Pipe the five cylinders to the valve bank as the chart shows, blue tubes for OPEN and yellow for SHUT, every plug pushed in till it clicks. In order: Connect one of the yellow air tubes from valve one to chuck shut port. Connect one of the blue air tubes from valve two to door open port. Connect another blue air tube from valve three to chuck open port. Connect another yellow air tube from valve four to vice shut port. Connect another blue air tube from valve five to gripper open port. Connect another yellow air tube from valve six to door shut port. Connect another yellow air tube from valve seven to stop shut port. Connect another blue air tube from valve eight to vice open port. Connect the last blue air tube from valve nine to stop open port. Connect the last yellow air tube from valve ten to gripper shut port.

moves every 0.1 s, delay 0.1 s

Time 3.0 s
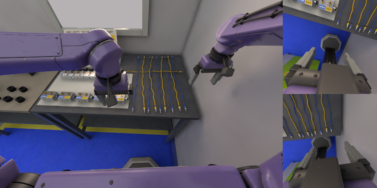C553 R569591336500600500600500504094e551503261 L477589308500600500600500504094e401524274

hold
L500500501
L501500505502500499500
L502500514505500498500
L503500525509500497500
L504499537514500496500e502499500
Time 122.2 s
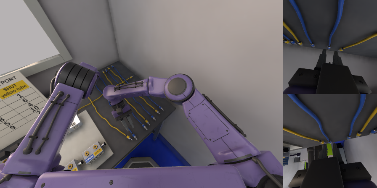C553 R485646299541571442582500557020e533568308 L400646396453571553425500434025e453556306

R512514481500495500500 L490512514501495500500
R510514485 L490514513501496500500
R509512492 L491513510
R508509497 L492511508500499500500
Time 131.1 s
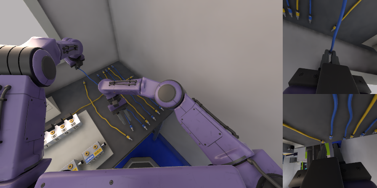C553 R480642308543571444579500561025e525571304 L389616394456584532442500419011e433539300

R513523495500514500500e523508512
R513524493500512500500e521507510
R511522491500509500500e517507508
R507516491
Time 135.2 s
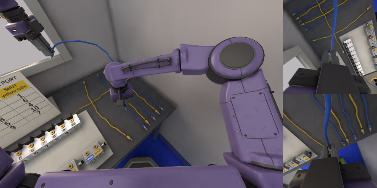C553 R478621321503599490594500534011e553539305 L398567357513599501506500400011e416517277

B501500522
R499500499501500500500 B501500531
L498500499 B501500540
L498500499 B501500548
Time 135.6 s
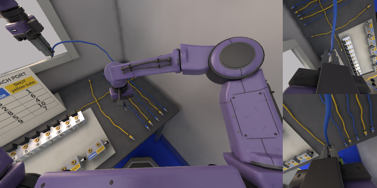C553 R478621321503599490594500534011e554539304 L398567357513599501506500400011e417517278

R499499499 B502500556
L499500498 B502500562
B502500568
R499500500 B502500574
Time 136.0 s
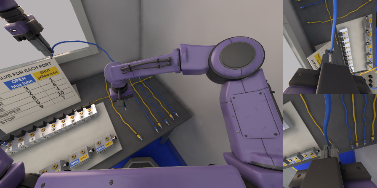C553 R478621321503600491594500534011e555539303 L398567357513599501506500400011e417517279

B502500579
L499499499 B502500583
B502500585
B502500587
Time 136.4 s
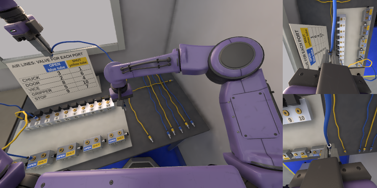C553 R478621321503600491594500534011e555539303 L397567357513599501506500400011e418517279

B502500587
B502500587
B502500586
B502500584
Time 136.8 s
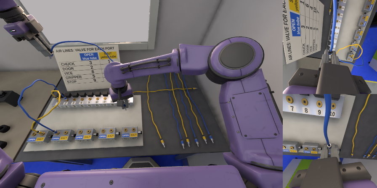C553 R478621321503600491594500534011e555539303 L397567357513599501506500400011e418517279

B502500581
B502500576
B502500571
B502500565
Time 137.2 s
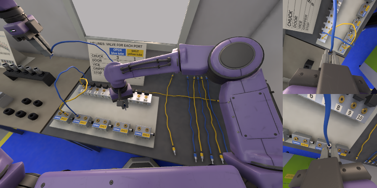C553 R478621321503600491594500534011e553539305 L397567357514599501506500400011e416517276

B502500559
L502500500 B502500551
B501500543
B501500534
